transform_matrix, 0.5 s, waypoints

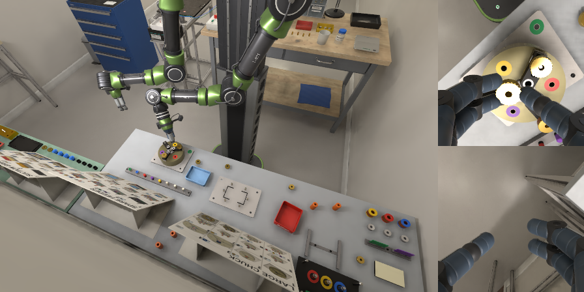R 276 -579 963, -1 0 -100, 64 77 0, 34, tips 0 -26 146, 12 25 147, -12 25 146. L 342 -162 971, 0 1 -100, 61 79 0, 17, tips 0 17 145, 12 -17 146, -12 -17 146. Base. Camera 762 405 1808, -48 -32 -81, -50 86 -4
right matrix: -0.769 0.639 -0.006 0.276 0.639 0.769 0.003 -0.579 0.007 -0.002 -1.000 0.963; gripper: 0.034; thumb: 0.000 -0.026 0.146; index: 0.012 0.025 0.147; middle: -0.012 0.025 0.146
left matrix: -0.794 0.608 -0.003 0.342 0.608 0.794 0.005 -0.162 0.006 0.002 -1.000 0.971; gripper: 0.017; thumb: 0.000 0.017 0.145; index: 0.012 -0.017 0.146; middle: -0.012 -0.017 0.146
base: 0.000 0.000 0.000

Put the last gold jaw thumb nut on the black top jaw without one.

right matrix: -0.769 0.639 -0.007 0.276 0.639 0.769 0.003 -0.579 0.007 -0.002 -1.000 0.962; thumb: 0.000 -0.027 0.146; index: 0.012 0.025 0.146; middle: -0.012 0.024 0.146
left matrix: -0.820 0.573 -0.002 0.361 0.573 0.820 -0.006 -0.210 -0.002 -0.006 -1.000 0.955; gripper: 0.003; thumb: 0.000 0.009 0.142; index: 0.012 -0.011 0.144; middle: -0.012 -0.010 0.144
